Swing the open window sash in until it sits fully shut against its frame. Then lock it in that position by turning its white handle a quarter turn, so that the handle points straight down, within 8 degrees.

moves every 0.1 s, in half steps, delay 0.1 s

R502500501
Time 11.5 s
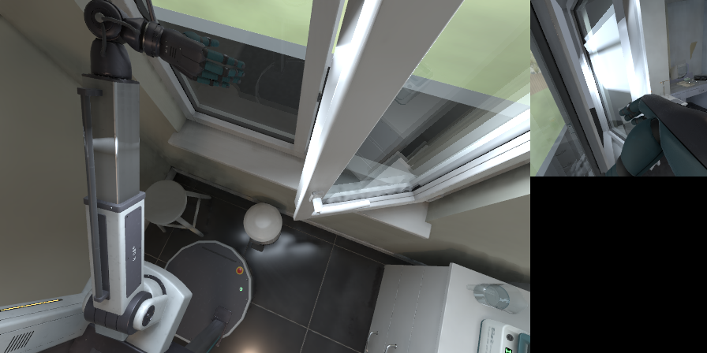C571 R474606358569559541559486420093t515490622i521603619m504605623r487605619l472601598e417599340

R505502491501492498500
R509508476499480498500
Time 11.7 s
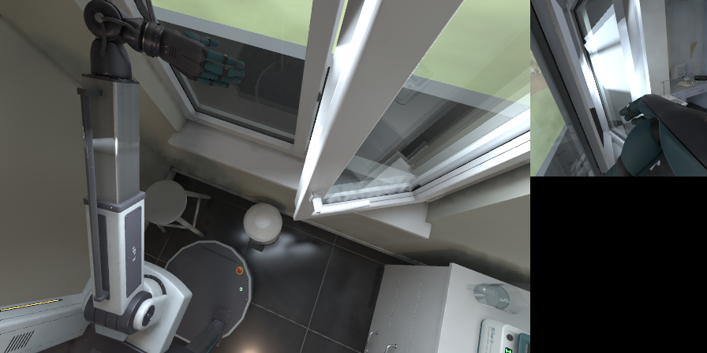C571 R474606358569559541559486421093t515490622i521603619m504605623r487605619l472601598e417599340

R516514459495466495500
R520518452494454492500
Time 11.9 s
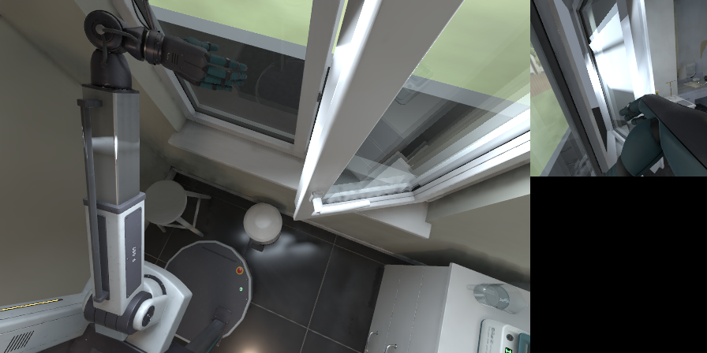C571 R475607355566559547566485426093t515490622i521603619m504605623r487605619l472602598e417600335

R521522448492446492500
R523526448490442491500
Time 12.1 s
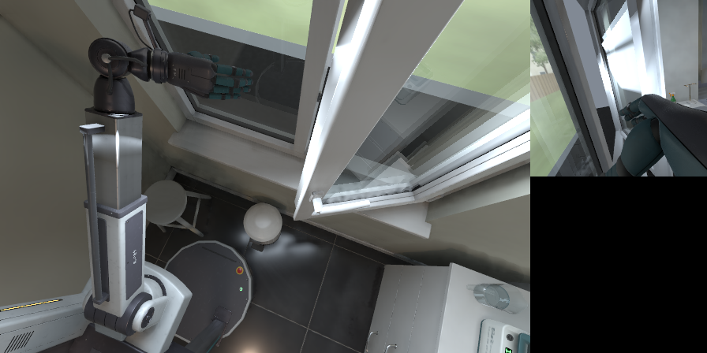C571 R476609351559558557577481440093t515490622i521603619m504605623r487605619l472602598e418604323

R523528448490440491500
R522526444490440491500
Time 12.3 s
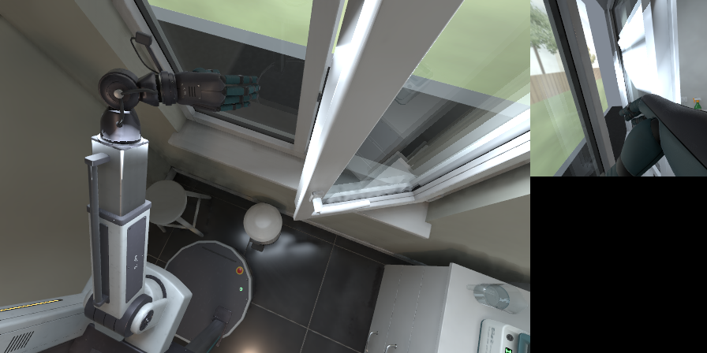C571 R478612346548558566587476458093t515490622i521603619m504605623r487605619l472602598e422608309

R521526433489440488500
R520524421489440488500
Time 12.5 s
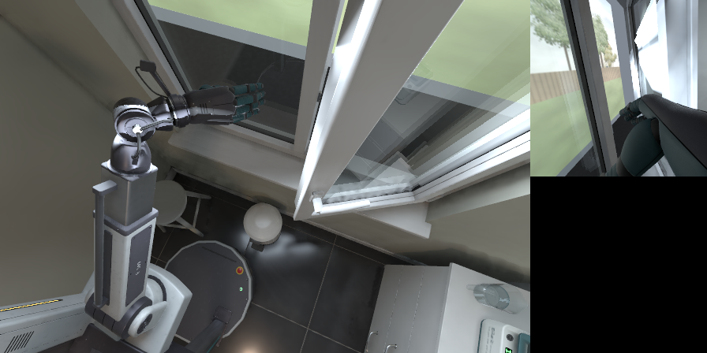C571 R480615340535559573593471479093t515490622i521603619m504605623r487605619l472602598e426612296

R518522407491440487500
R511516395492440485500
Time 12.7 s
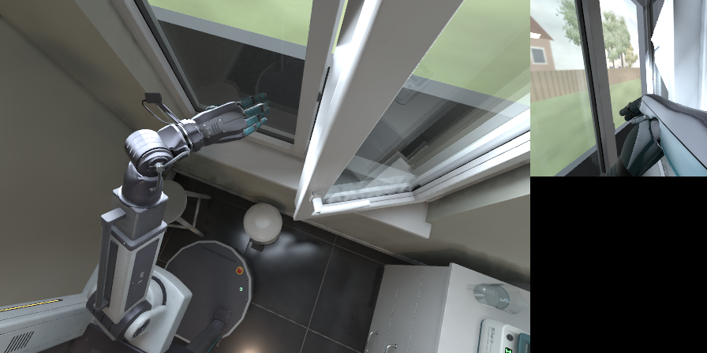C571 R481617332522561576594467500093t515490622i521603619m504605623r487605619l472602598e432616282

R505510385493442481500
R499504379493444475500
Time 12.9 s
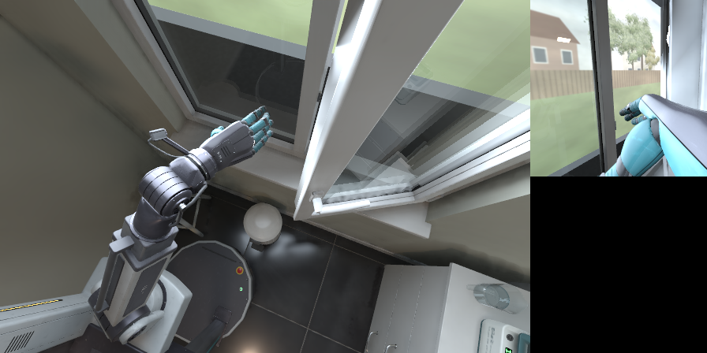C571 R481619320509562578590461521093t515490622i521604619m504605623r487605619l472602598e439619267

R499502373494448469500
R502502370497454466500
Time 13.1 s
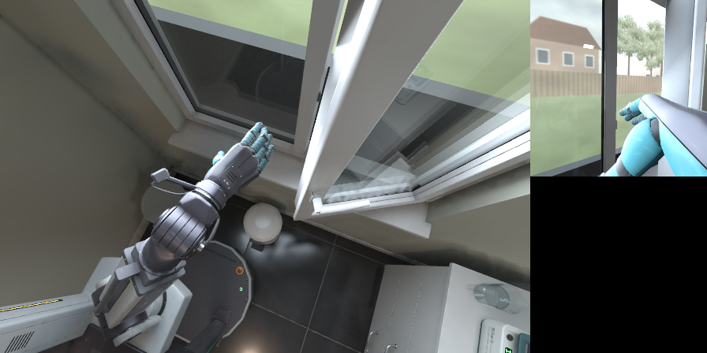C571 R480619307500563577580453538093t515490622i521604619m504605623r487605619l472602598e444621253

R510506370498460462500
R521512373499468460500
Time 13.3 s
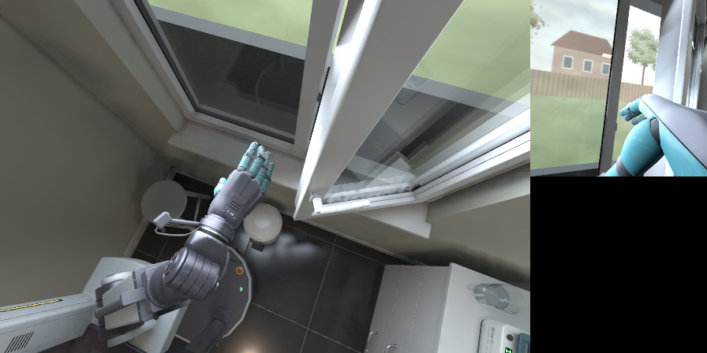C571 R480619293497564577566444549093t515490622i521603619m504605623r487605619l472602598e449623239

R537520377498476462500
R552528384500482465500
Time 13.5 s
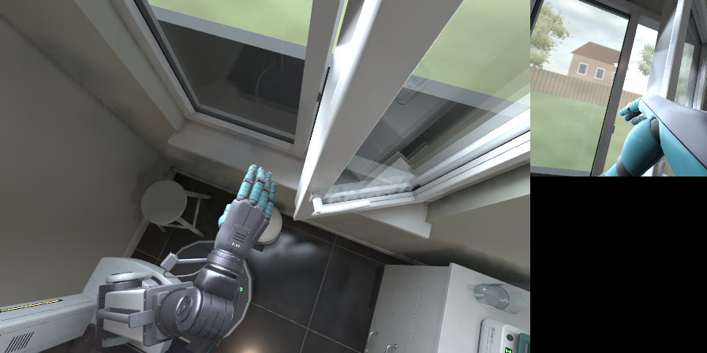C571 R483621280499564577552435555093t515490622i521603619m504605623r487605619l472602598e454625227

R568538399499488466500
R585546414500494469500
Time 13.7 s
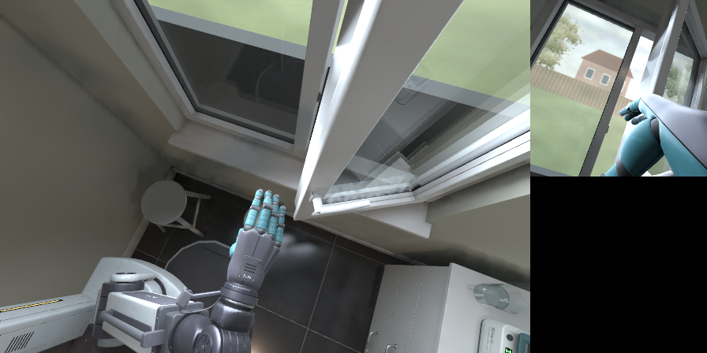C571 R489624268504564577540428557093t515490622i521603619m504605623r487605619l472602598e459628217

R598552432501498473500
R607558451501500475500
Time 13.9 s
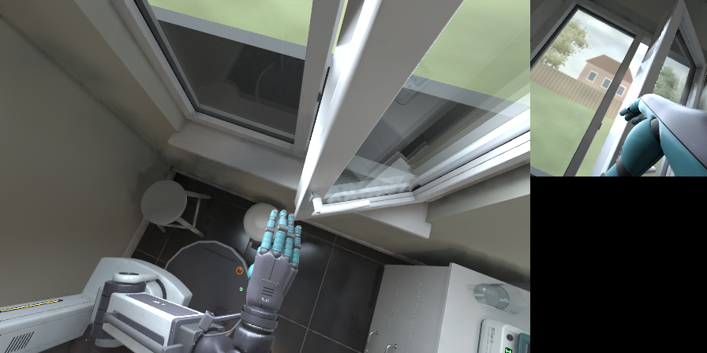C571 R498629260509562578531424557093t515490622i521603619m504605623r487605619l472602598e467633209

R606556472500502477500
R594550489499500481500
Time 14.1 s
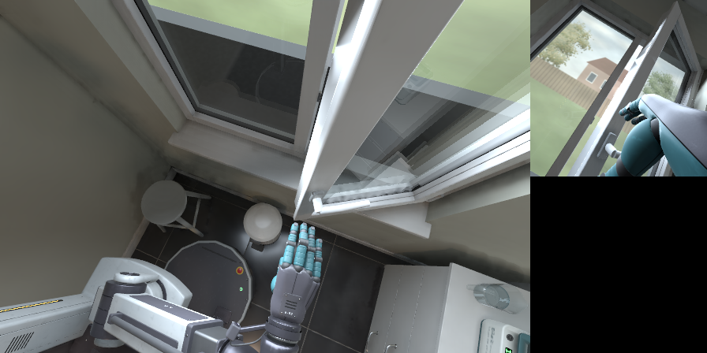C571 R509634255515560578524421556093t515490622i521603619m504605623r487605619l472602598e476638204

R576540503500500485500
R556530508499500487500
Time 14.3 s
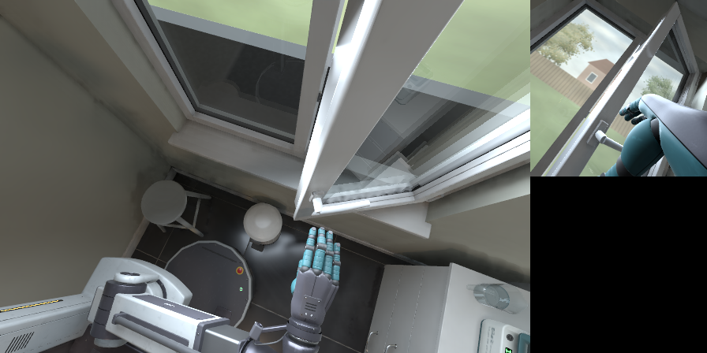C571 R519639254518559579519419556093t515490622i521603619m504605623r487605619l472602598e484643203

R533518509500500492500
R513506506
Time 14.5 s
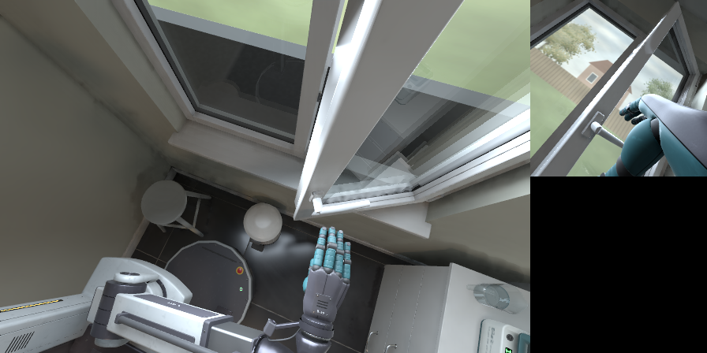C571 R524642255520558579515418556093t515490622i521603619m504605623r487605619l472602598e490646203

hold
hold
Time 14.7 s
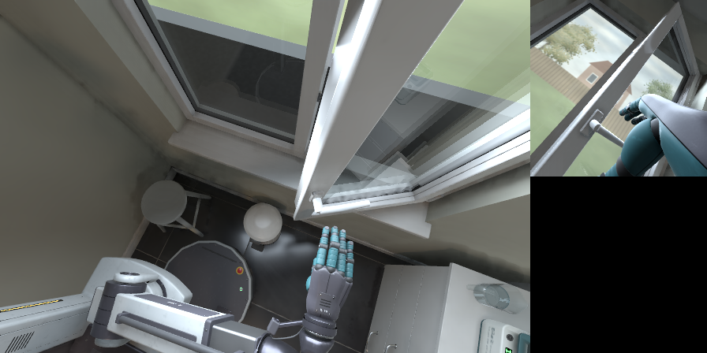C571 R525642255521557579515418556093t515490622i521603619m504605623r487605619l472602598e492647203

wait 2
R501500504
R500500506
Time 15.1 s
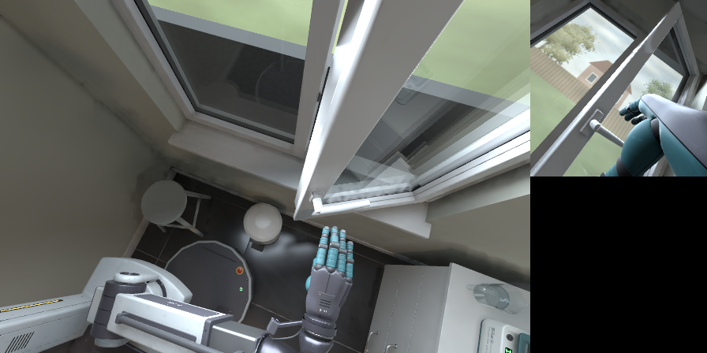C571 R525642255521558579515418556093t515490622i521603619m504605623r487605619l472602598e492647203

hold
hold
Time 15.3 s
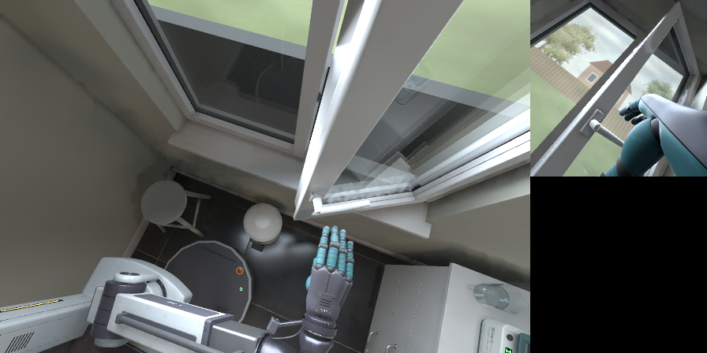C571 R525642255521558579515418556093t515490622i521603619m504605623r487605619l472602598e492647203

R498498506
R492498523500504500500
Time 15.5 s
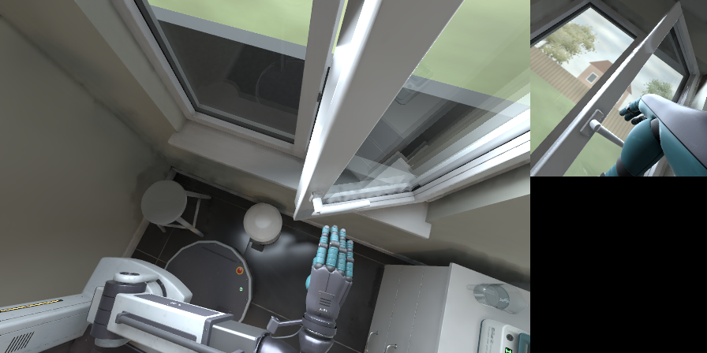C571 R525642256521558579515418556093t515490622i521603619m504605623r487605619l472602598e492647204

R484500543500508500500
R476500562500510500500
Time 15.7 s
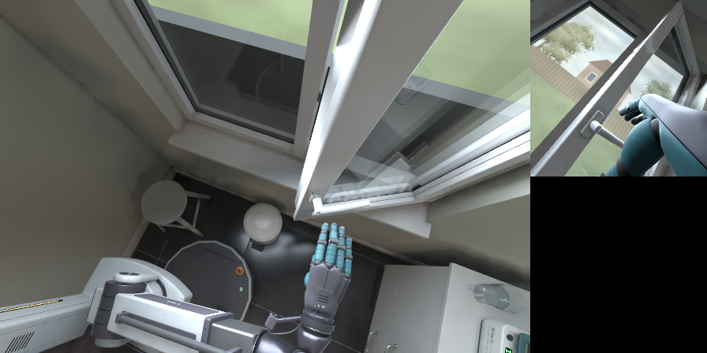C571 R524642258522558579516418555093t515490622i521603619m504605623r487605619l472602598e491647205

R474498572498512499500
R476498570500510500500
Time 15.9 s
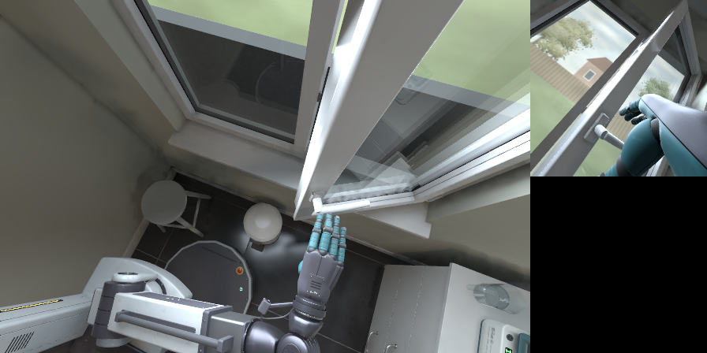C571 R521642265525558578518418555093t515490622i521603619m504605623r487605619l472602598e487647210

R482500565500506500500
R488500563501504498500
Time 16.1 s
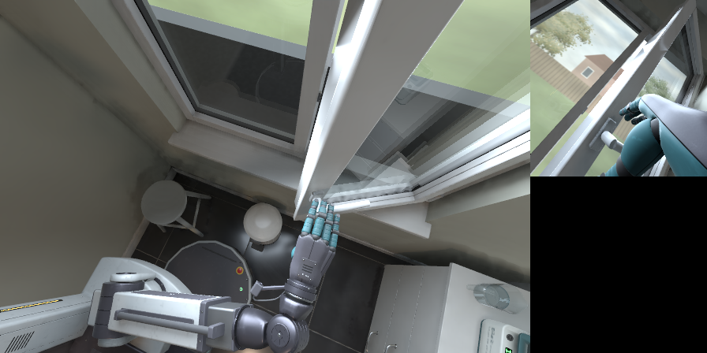C571 R519642272528558577520418554093t515490622i521603619m504605623r487605619l472602598e482647216

R491500562
R492500573501502498500
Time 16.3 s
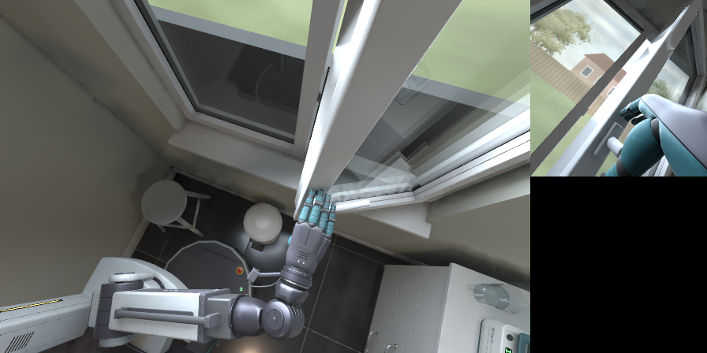C571 R518642277529558576520418554093t515490622i520602619m504605623r487605619l472602598e480647222

R492502587500502500500
R495502600502504501500
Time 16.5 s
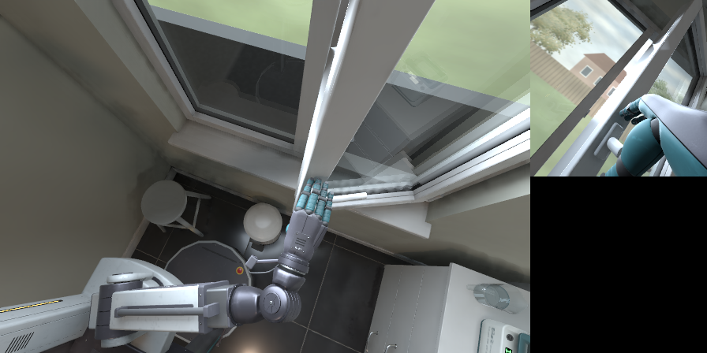C571 R517642285530557576521418553093t515490622i520602619m504605623r487605619l472602598e479648227

R499502608502504499500i502502500
R502502611
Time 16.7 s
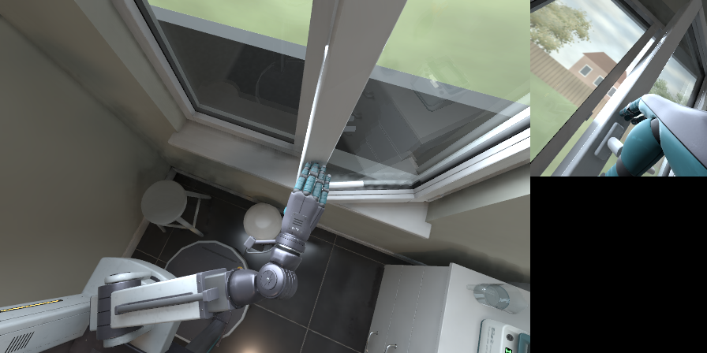C571 R517642295531557576522418552093t515490622i520603619m504605623r487605619l472602598e478648235

R508502610502502499500
R513502610503502497500
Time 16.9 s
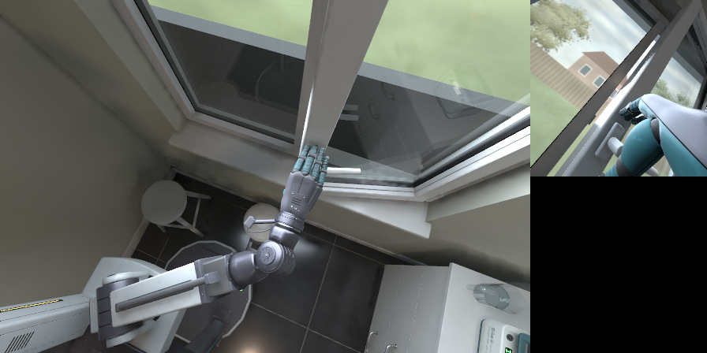C571 R517642307531556577522417552093t515490622i521604619m504605623r487605619l472602598e478648244

R518502607503502497500
R520502599502502499500i499500500
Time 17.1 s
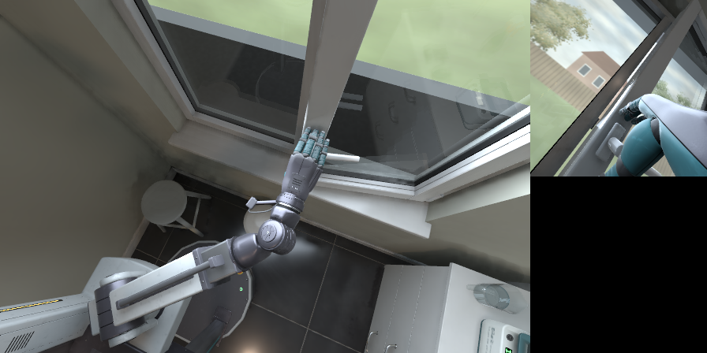C571 R519642318532555577521417551093t515490622i522604619m504605623r487605619l472602598e479649254

R523502589502502499500i499499500
R522502577502502499500
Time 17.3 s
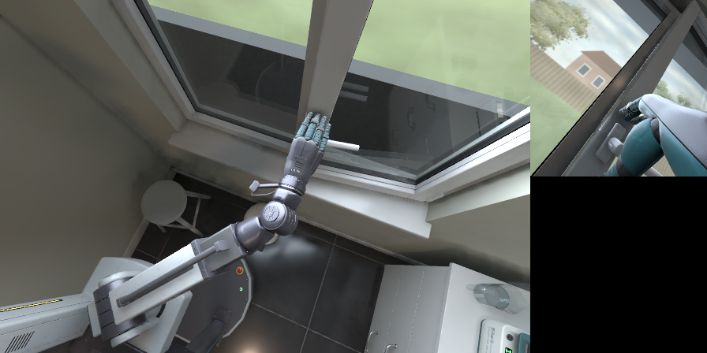C571 R521642327533554577522416550093t515490622i522604619m504605623r487605619l472602598e481649262

R519502564502502499500
R517502549
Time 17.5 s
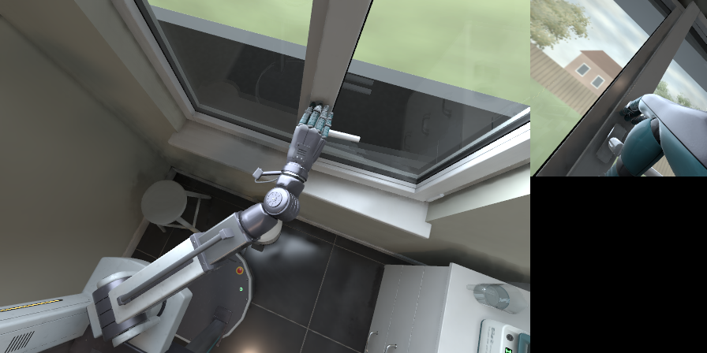C571 R523642335534554577522416549093t515490622i521603619m504605623r487605619l472602598e483649269

R514502537
R511500528
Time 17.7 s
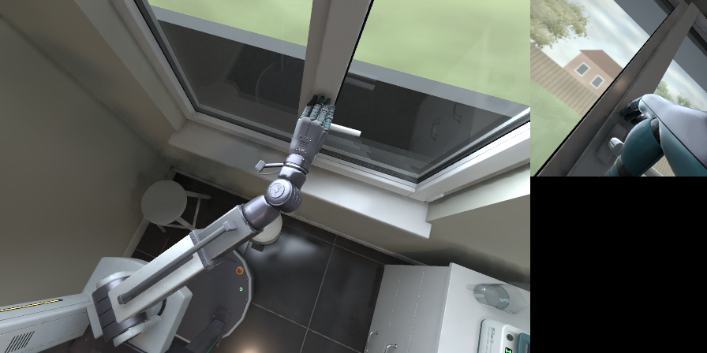C571 R525643339534553577522415549093t515490622i521603619m504605623r487605619l472602598e485649274

R507500519501502498500
R506504516
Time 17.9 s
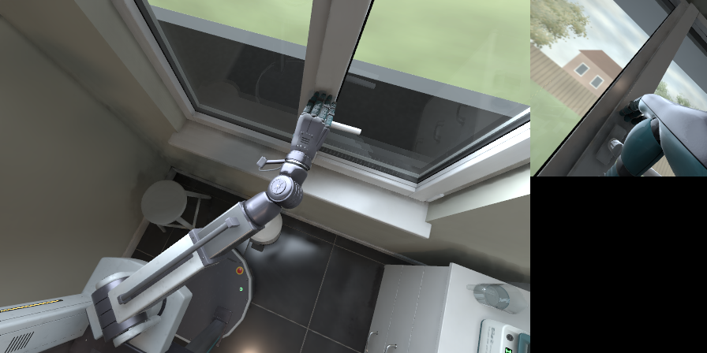C571 R525642341535552578521415548093t515490622i521603619m504602623r487605619l472602598e486649276

Rm500505500
hold
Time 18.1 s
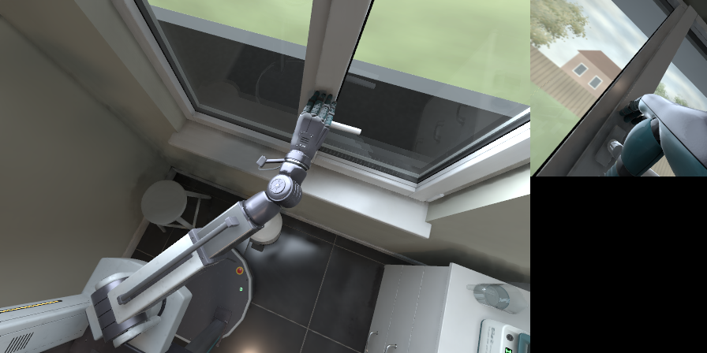C571 R525642341536551578521414547093t515490622i521603619m504600623r487605619l472602598e486650277

Rm500507499
R506506510497498503500m500508499
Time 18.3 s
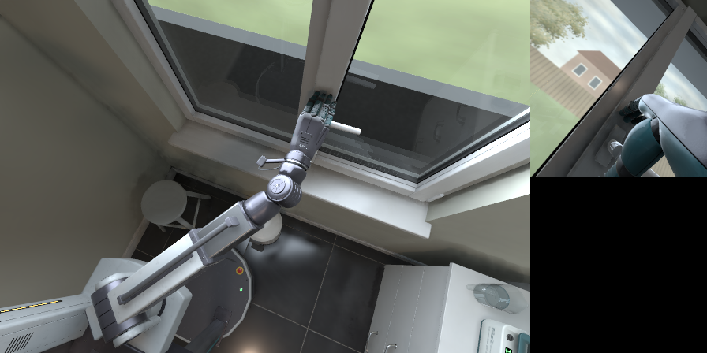C571 R525642341536551578521414546093t515490622i521603619m504600623r487605619l472602598e485650277

R512506495498498508500m500509499
R521504479501498513500m500510499
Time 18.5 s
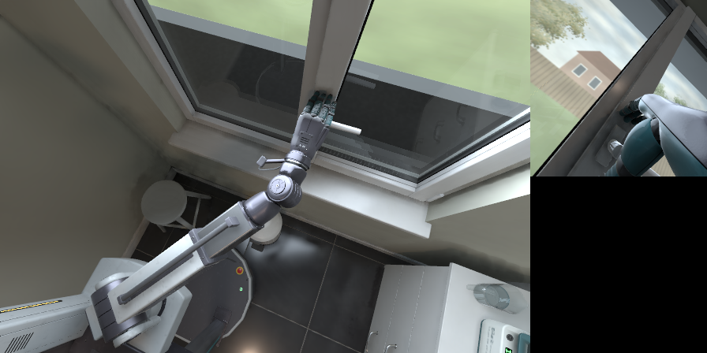C571 R526642341535551579521414546093t515490622i521603619m505601623r487605619l472602598e486650277

R541502464503498518500m499509499
R559504454507496521500m499503499
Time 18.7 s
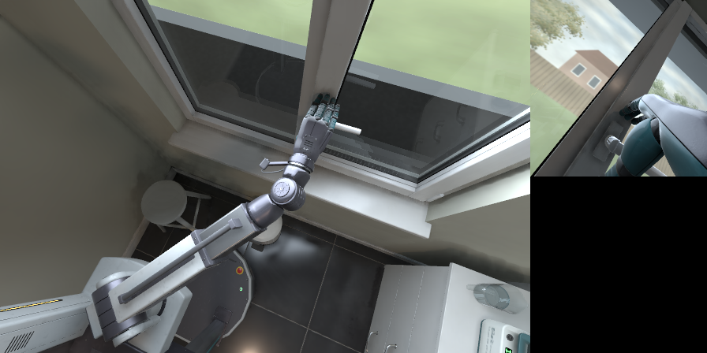C571 R528643339532552579525414545093t515490622i521603619m504609623r487605619l472602598e487650275

R568514457508496523500m500497500
R567528467508498523500m500495500
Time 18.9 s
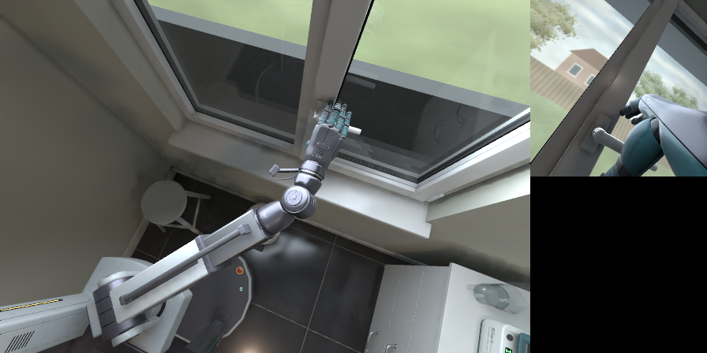C571 R534643334527552581531415543093t515490622i521603619m504610622r487605619l472602598e493650271

R549538481507498519500m500496501
R527544491506500514500
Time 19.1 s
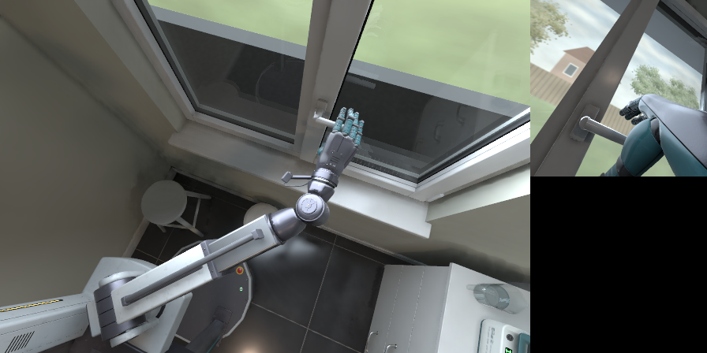C571 R541646331522551583537417541093t515490622i521603619m504607622r487605619l472602598e500652268

R512544501504500509500
R506540510
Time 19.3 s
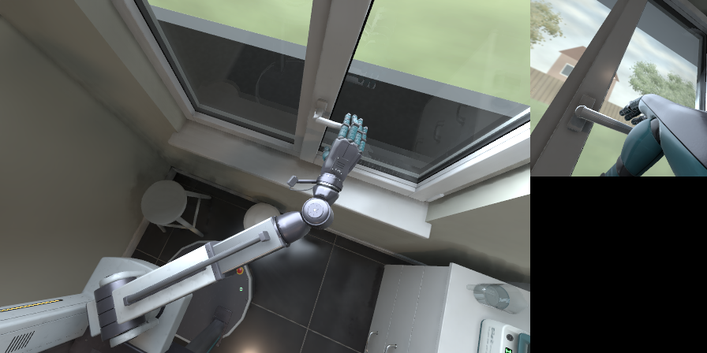C571 R543651330520550584541418539093t515490622i521603619m504606623r487605619l472602598e503656267

R503534513501500504500
R502538515502500509500r499495502
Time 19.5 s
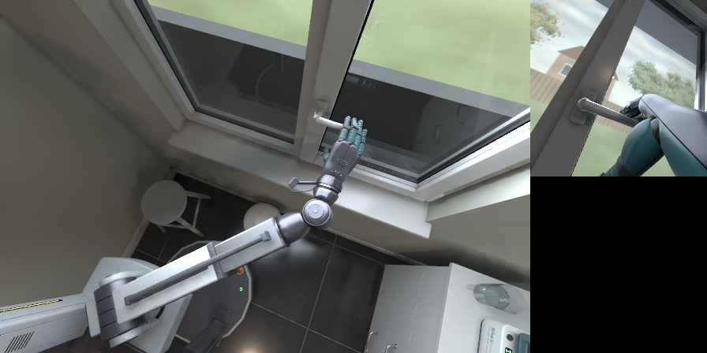C571 R543654330519550585542418539093t515490622i521603619m504606623r489612617l472604597e504660267

R497542518506500523500r498490504
R490546520512500539500m500497500l499495503
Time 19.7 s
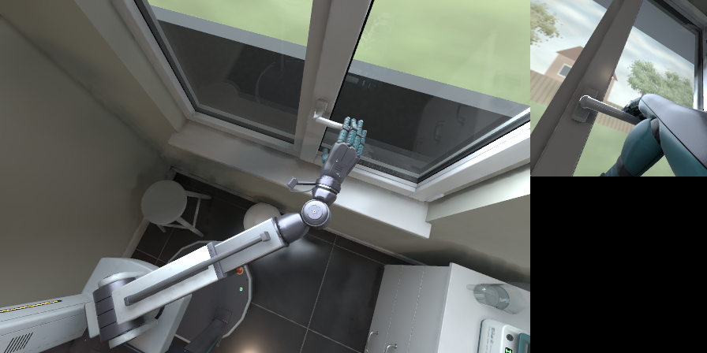C571 R543655330519548586544418537093t515490622i522606618m504608622r490617614l472607595e504662268

R483548522516498548500r497483507l499494504
R477548523516498552500i499495502m499496501r497481508
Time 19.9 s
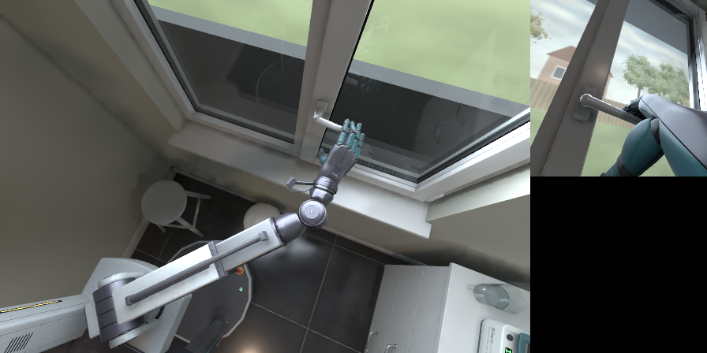C571 R542658331513545588554422532093t515490622i522607618m504608622r490617614l472607595e502665268

R472544525518496555500m499495501r497479508l499493505
R468540526518496555500i499493502r496478509l499492505
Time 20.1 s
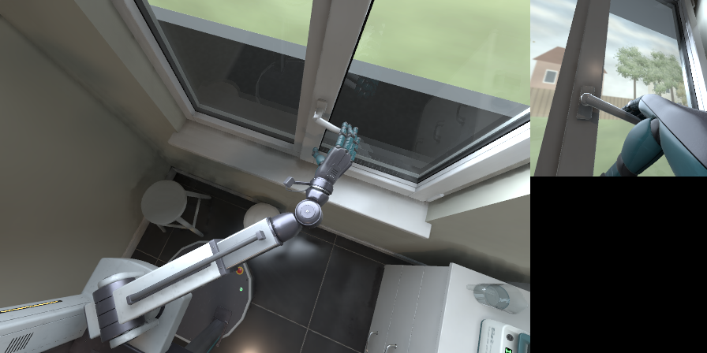C571 R539661332506541591566430527093t515490622i522607617m504608622r490616614l471606595e500668269

R463538529518496555500i499493502m499495501r496479508l500491505
R460534530519496557500i499493502r496476508l500491505
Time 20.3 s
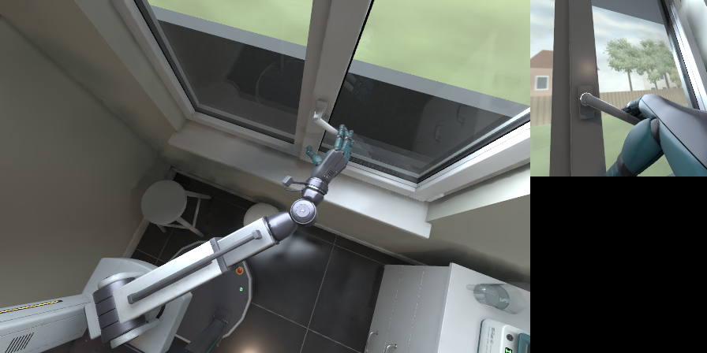C571 R536663333499534594577441522093t515490622i522606618m504606623r489615615l470604597e497671270

R456528531519496557500r496474508l501491504
R453522533520496555500i499494502r495475508l501491504
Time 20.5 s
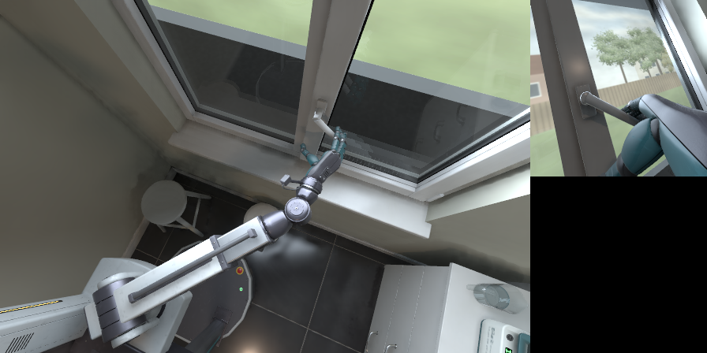C571 R533665335494526596587454518093t515490622i522604619m504604623r490612617l470602598e493673271

R450516531520496555500i499493502r495475507l502492504
R448512531520494555500i498493502r495475506
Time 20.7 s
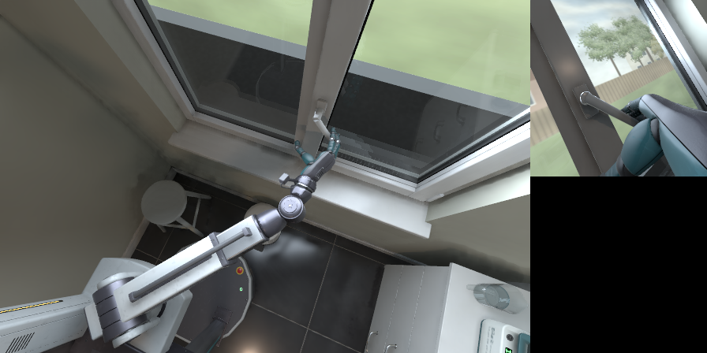C571 R530666336490518598594468515093t515490622i522602619m504603623r489610618l470599599e489674272

R447506533522494556500i498492502m500501500r496476506
R447500533522496554500m500502500r496476506l503496501
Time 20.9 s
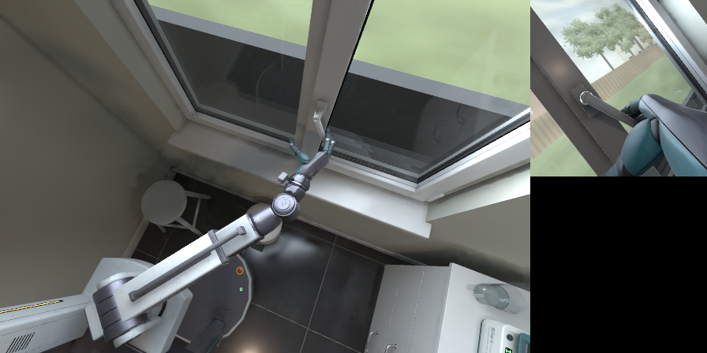C571 R526666338487509599598484514093t515490622i521601620m503602623r488607619l470598601e485675273

R450496531519496549500i499492502m501503500r496477505l503498501
R453494528515494542500
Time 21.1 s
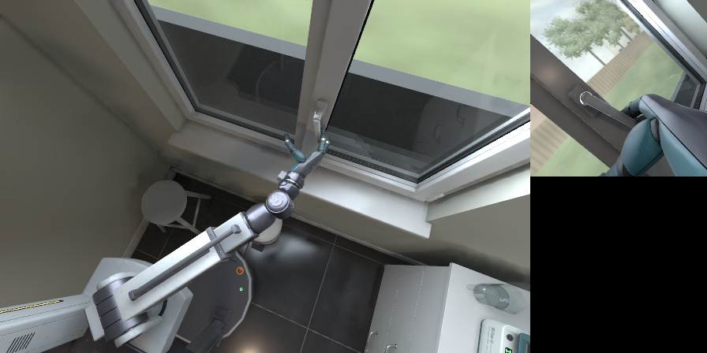C571 R523665340487500599599499513093t515490622i521600620m503604623r488607619l470598600e481675275

R459494526514494533500i499491502r497476505l504497501
R466494524511494526500l505499500
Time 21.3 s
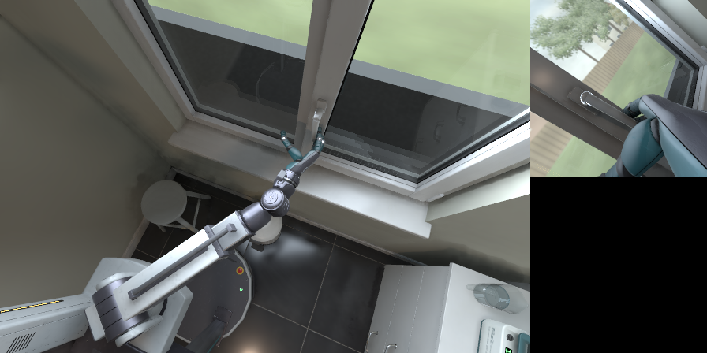C571 R520665341487494599598511514093t515490622i521600620m504605623r487606619l470598600e478674275

Rl505500499
R474498520i499490502l505500500
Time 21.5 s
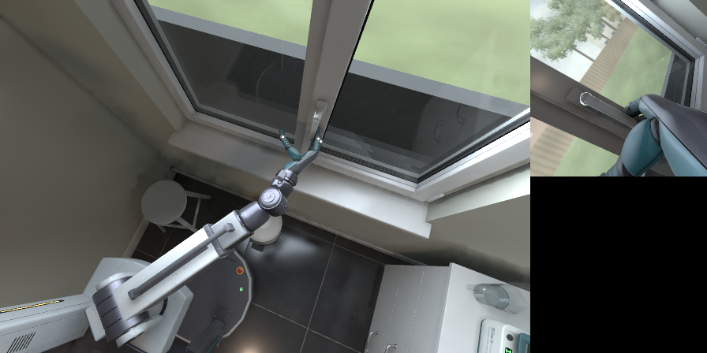C571 R520664341487490599598516514093t515490622i521600620m504605623r488608619l470600599e476674276

Rl505499500
Ri500489502r497473506
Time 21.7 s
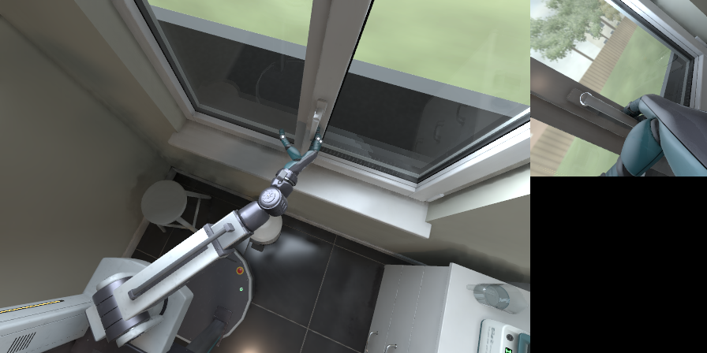C571 R519664341487490599598516514093t515490622i521601620m504605623r488609618l471601598e476673276

R478500519
R493500517r497472506
